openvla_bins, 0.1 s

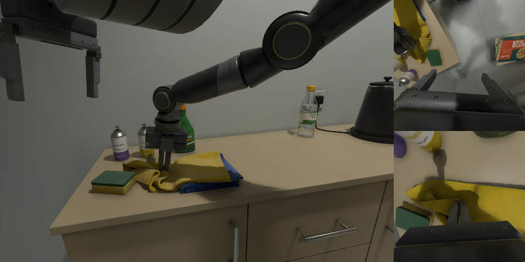R -98 108 573, -13 92 37, 97 5 23, 4. L -224 -65 318, -11 96 25, -38 19 -91, 110. Camera 286, -4 -96 -29

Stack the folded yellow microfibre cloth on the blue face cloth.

127 128 128 128 128 128 13 128 128 128 128 128 128 255
